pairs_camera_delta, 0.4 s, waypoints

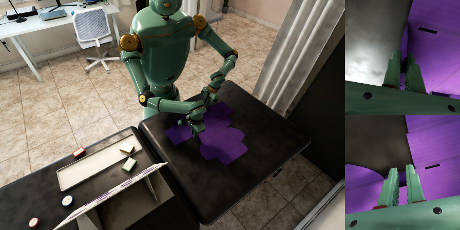R 122 110 1050, 1 67 74, -50 -64 58, 12. L 209 -57 1216, -29 78 55, 56 61 -56, 8. Base. Camera 1578, -2 -67 -74

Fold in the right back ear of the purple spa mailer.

R: position x=+39 y=+1 z=+34 rotation rx=+0.2 ry=+0.2 rz=-0.4 | L: position x=-1 y=+6 z=+5 rotation rx=+0.2 ry=+0.5 rz=+0.4 grip=-3
